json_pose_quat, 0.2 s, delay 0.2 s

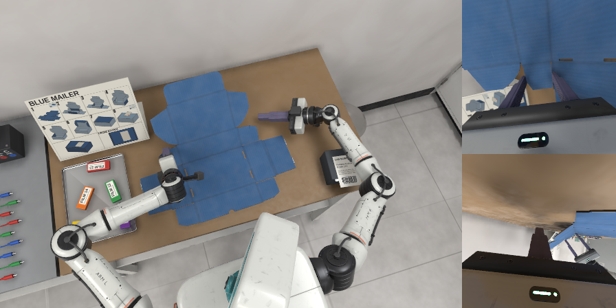R 629 -271 40, 44 81 -39, -88 48 0, 0. L 569 111 40, 67 1 -74, -74 -2 -67, 69. Base. Camera 97 40 1181, 35 -12 -93, -31 -95 1
{"right": {"position": [0.629, -0.271, 0.040], "rotation": [0.477, -0.424, 0.716, 0.282], "gripper": 0.000}, "left": {"position": [0.569, 0.111, 0.040], "rotation": [0.256, -0.666, 0.653, -0.255], "gripper": 0.069}, "base": [0.000, 0.000, 0.000]}

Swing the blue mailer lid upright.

{"right": {"position": [0.639, -0.223, 0.026], "rotation": [0.470, -0.461, 0.682, 0.318]}, "left": {"position": [0.566, 0.112, 0.025], "rotation": [0.253, -0.663, 0.658, -0.251], "gripper": 0.060}}
